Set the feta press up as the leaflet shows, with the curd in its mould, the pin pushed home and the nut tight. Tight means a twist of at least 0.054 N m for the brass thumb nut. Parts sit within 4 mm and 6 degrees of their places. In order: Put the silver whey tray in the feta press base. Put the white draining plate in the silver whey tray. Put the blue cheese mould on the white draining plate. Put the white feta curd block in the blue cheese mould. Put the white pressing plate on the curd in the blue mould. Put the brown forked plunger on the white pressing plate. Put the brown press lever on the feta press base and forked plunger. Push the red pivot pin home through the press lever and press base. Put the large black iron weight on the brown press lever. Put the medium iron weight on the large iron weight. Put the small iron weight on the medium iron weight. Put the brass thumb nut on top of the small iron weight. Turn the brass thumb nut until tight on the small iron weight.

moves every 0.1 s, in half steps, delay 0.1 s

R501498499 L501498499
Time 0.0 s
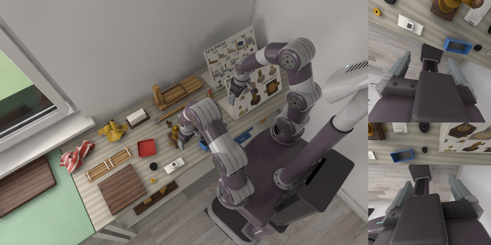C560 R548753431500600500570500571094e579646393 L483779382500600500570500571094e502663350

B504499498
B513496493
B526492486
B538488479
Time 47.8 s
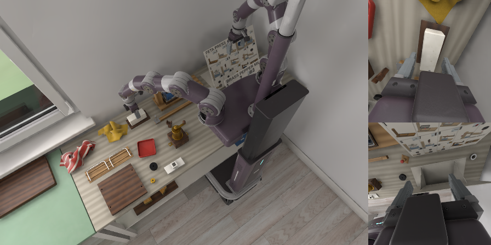C560 R556753519500600500583500556094e579646476 L394819455500600500443500582068e444717432

L498522499
L500514500
L501506498
L503502499
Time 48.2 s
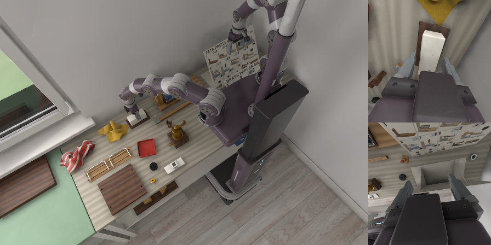C560 R556753519500600500583500556094e579646476 L394823455500600500443500582068e443722432

hold
hold
L500496500501500503476
hold
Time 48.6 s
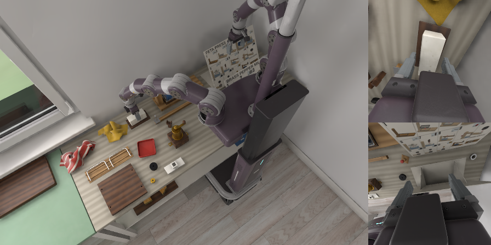C560 R556753519500600500583500556094e579646476 L393823455499600500443500582056e443722432

L503498499500500500500
hold
hold
L504498500500500500495
L504494500
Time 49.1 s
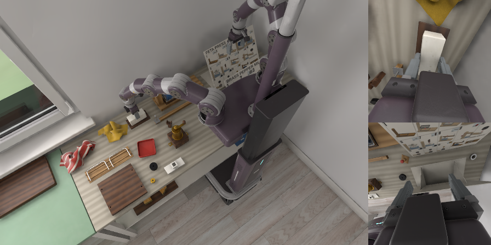C560 R556753519500600500583500556094e579646476 L393823455499600500442499582048e443722432

L503472499
L502450501
L502458501
L502480501
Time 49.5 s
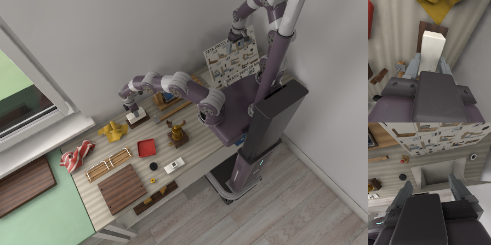C560 R555753519500600500583500556094e579646476 L393818455499600500443499582048e443717432

hold
hold
L503476499
L504454500
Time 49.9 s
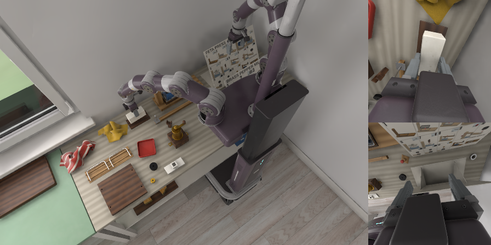C560 R555753519500600500583500556094e579646476 L393817455500600500443500582048e444716432

L508434502
L514422504
L519408507
L527402509
